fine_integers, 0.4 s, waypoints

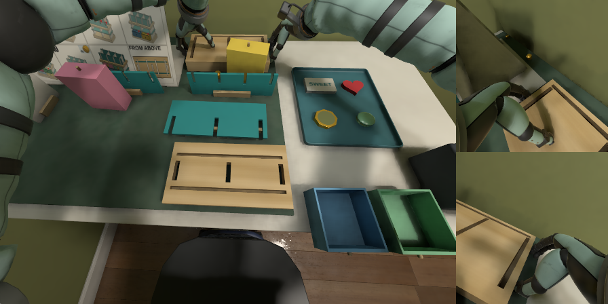R 746 -106 829, 3 41 -91, 100 -8 -1, 55, tips 11 5 104, 17 73 105, 4 73 105. L 744 108 844, 32 -31 -89, -11 -95 29, 69, tips 13 0 105, 18 -81 105, 3 -81 105. Base. Camera 273 3 1127, 41 3 -91, 3 -100 -1
74628,-10613,82896,-20709,-19052,-4426,5518,1072,531,10408,1668,7291,10468,359,7326,10520,74383,10750,84356,27862,-767,4903,6872,1302,19,10456,1794,-8104,10469,339,-8123,10491,0,0,0

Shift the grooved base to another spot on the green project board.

74580,-10148,83408,-20571,-19065,-4536,5613,2279,487,10504,2236,7369,10573,354,7294,10518,74400,9951,84859,27736,-875,4866,5324,1308,34,10454,1794,-6404,10569,343,-6433,10394,16,-28,0
